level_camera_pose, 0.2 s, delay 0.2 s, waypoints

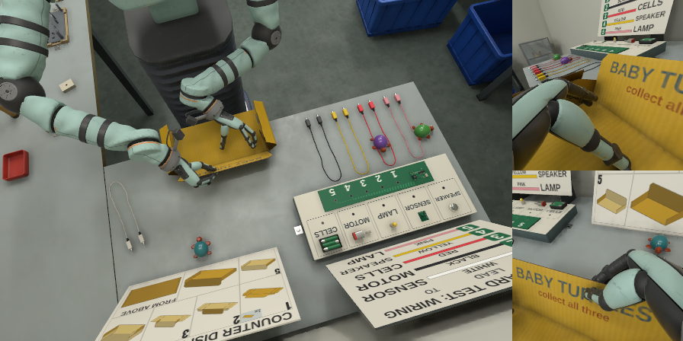R -166 780 271, 62 68 38, 27 27 -92, 0, tips 15 36 103, 17 45 105, 3 42 105. L -104 827 369, 10 80 -59, -99 14 2, 81, tips 13 10 103, 17 -88 105, 3 -90 105. Base. Camera 853, -5 94 33, 100 6 0
R459695318562568538527527408000t500500500i500500500m500500500 L474707342510580441401514502081t500500500i500500500m500500500 B500500500

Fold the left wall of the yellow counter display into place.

R458695317562568539527527408000t504535476i498474484m502486491 L476706341527585455404520481081t500501500i500498500m501501500
